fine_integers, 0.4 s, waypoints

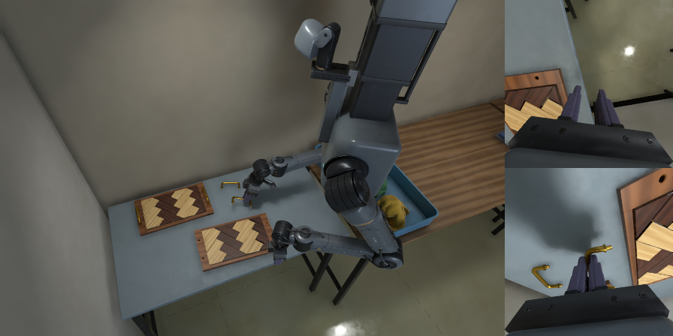R 375 -64 55, 29 15 -95, -23 97 8, 9. L 192 227 78, -1 0 -100, -15 99 0, 30. Camera 244 831 1305, 8 -66 -75, -99 -16 4
37470,-6405,5495,-3157,28102,1688,872,19178,22749,7793,2337,-31280,-22,3001

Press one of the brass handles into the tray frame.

37786,-6186,6358,-5851,25729,1786,585,19577,22288,7947,3134,-31207,-21,2601
